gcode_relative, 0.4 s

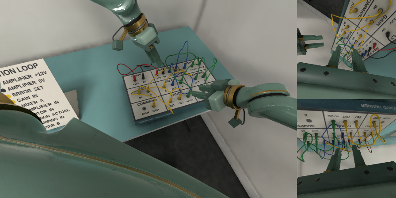R 456 -24 198, 35 63 -69, -89 46 -3, 30. L 465 158 264, 6 -49 -87, 53 75 -39, 30. Base. Head 26 60. Camera 134 29 607, 45 21 -87, 43 -90 0

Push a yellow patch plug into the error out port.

T1 G91 G1 X-10.2 Y-58.6 Z30.6 A6.5 B-9.4 C-2.6 S29.6
T2 G91 G1 X-22.3 Y49.2 Z46.9 A1.0 B-6.2 C-7.4 S29.8
